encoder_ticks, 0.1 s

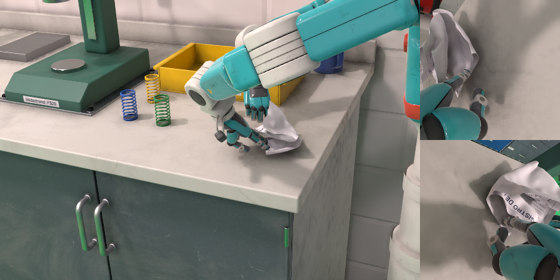R joints 60 15 -77 58 88 -73 -86, 344 -27 857, 10 -15 -98, -51 84 -18, 0, tips 21 55 58, 15 88 71, 3 27 42, -7 24 39, -14 25 36. L joints 71 33 -101 68 113 -55 -120, 357 103 852, 34 -6 -94, 68 70 21, 37, tips 20 -55 59, 17 -98 60, 1 -105 62, -6 -25 39, -16 -24 36. Torso joints 428. Camera 6 912 1324, 39 -80 -45, -91 -42 -4
2734,2216,1176,2709,3046,1222,1070,0,21,55,58,15,88,71,3,27,42,-7,24,39,-14,25,36,2855,2426,900,2819,3339,1427,680,37,20,-55,59,17,-98,60,1,-105,62,-6,-25,39,-16,-24,36,428

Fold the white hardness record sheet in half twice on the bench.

2722,2223,1170,2721,3036,1233,1072,0,20,54,57,21,99,59,3,27,42,-6,24,39,-14,24,36,2854,2424,889,2823,3318,1445,690,21,21,-55,59,29,-83,73,3,-102,68,-6,-25,39,-16,-24,37,428
